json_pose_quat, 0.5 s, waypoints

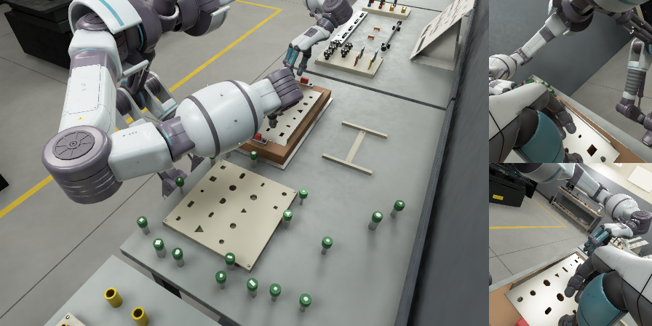R 538 3 967, -9 18 -98, -41 89 20, 31, tips 21 33 153, 30 83 155, 6 84 154. L 459 278 969, -5 -21 -98, 26 94 -21, 33, tips 21 -31 153, 30 -85 154, 6 -85 154. Base. Camera 925 -699 1567, -41 57 -71, 82 58 0
{"right": {"position": [0.538, 0.003, 0.967], "rotation": [0.026, 0.213, -0.972, -0.097], "gripper": 0.031, "thumb": [0.021, 0.033, 0.153], "index": [0.030, 0.083, 0.155], "middle": [0.006, 0.084, 0.154]}, "left": {"position": [0.459, 0.278, 0.969], "rotation": [0.011, -0.132, -0.985, 0.107], "gripper": 0.033, "thumb": [0.021, -0.031, 0.153], "index": [0.030, -0.085, 0.154], "middle": [0.006, -0.085, 0.154]}, "base": [0.000, 0.000, 0.000]}

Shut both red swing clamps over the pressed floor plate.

{"right": {"position": [0.516, -0.045, 0.962], "rotation": [-0.009, -0.063, -0.986, -0.152], "gripper": 0.050, "thumb": [0.021, 0.022, 0.153], "index": [0.030, 0.093, 0.155], "middle": [0.006, 0.093, 0.154]}, "left": {"position": [0.479, 0.326, 0.961], "rotation": [-0.022, 0.141, -0.978, 0.149], "gripper": 0.050, "thumb": [0.021, -0.024, 0.153], "index": [0.030, -0.093, 0.154], "middle": [0.006, -0.093, 0.154]}}
